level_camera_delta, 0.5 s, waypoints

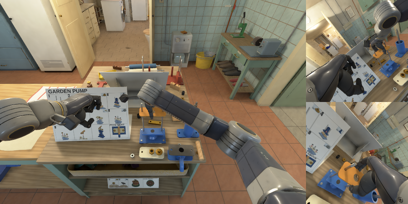R -6 501 473, 9 100 0, -2 0 100, 52, tips 15 12 124, 24 79 125, 7 79 125, -10 43 56, -22 41 51. L -205 387 342, 18 95 25, -26 29 -92, 20, tips 17 -23 106, 17 -72 108, 6 -43 74, -10 -40 66, -21 -39 60. Base. Head 0 43. Camera 717, 0 68 73, 100 0 0

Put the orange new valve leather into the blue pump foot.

R500598499500500500485t502532493i499484497m499485496r500500500l500500500 L500500500500500500501t500501500i500500500m500500500r500500500l500500500 B500500500
